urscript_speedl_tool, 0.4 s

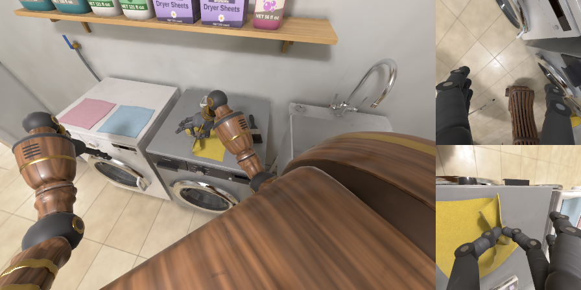R -109 577 521, -46 89 8, -87 -46 15, 0, tips 0 -21 144, 23 78 145, 0 -5 144, -23 77 145. L -534 585 361, 0 100 0, 86 0 51, 126, tips 0 76 145, 23 -74 147, 0 -74 147, -23 -74 147. Camera 675, 0 78 62, 100 0 0

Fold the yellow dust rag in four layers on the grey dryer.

speedl(in_tool([0.002, -0.041, -0.015, -0.18, -0.01, 0.00]), a=5) # right
rq_move(255) # right
set_thumb([0.000, 0.000, 0.000]) # right
set_index([0.000, 0.000, 0.000]) # right
set_middle([0.000, 0.000, 0.000]) # right
set_ring([0.000, 0.000, 0.000]) # right
speedl(in_tool([0.000, 0.000, 0.000, 0.00, 0.00, 0.00]), a=5) # left
rq_move(0) # left
set_thumb([0.000, 0.000, 0.000]) # left
set_index([0.000, 0.000, 0.000]) # left
set_middle([0.000, 0.000, 0.000]) # left
set_ring([0.000, 0.000, 0.000]) # left
